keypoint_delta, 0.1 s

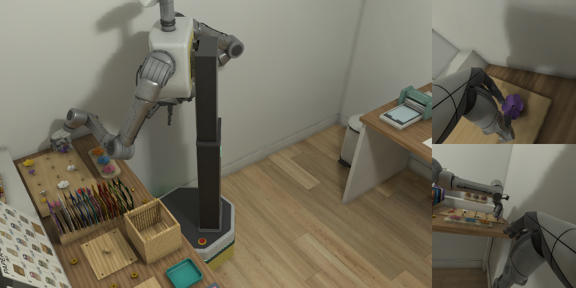R -313 1291 1864, -34 78 -52, -88 -47 -12, 104, tips 9 -10 133, 25 112 135, 6 113 135, -11 113 131. L -781 1324 1638, 1 100 -7, 100 0 8, 13, tips 16 -30 122, 18 -71 124, 7 -47 76, -11 -44 68. Base. Camera 1349, 0 62 79, 100 0 0

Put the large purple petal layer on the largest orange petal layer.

R500500500500500500500500500t500500500i500500500m500500500r500500500 L508481502484499497510499502t500497499i501503499m500500499r500500499 B500500500
